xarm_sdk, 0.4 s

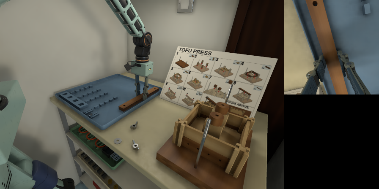R 565 197 32, 0 0 -100, -36 93 0, 33. Base. Camera 232 -384 382, 45 77 -46, 87 -49 2
arm.set_servo_cartesian([565.0, 196.8, 32.1, -180.0, -0.1, -158.7])
arm.set_gripper_position(204)
base.move(0.0, 0.0, 0.0)

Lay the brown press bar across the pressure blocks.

arm.set_servo_cartesian([564.4, 197.6, 79.2, -180.1, 0.0, -158.7])
arm.set_gripper_position(123)
base.move(-0.1, -0.2, 0.0)
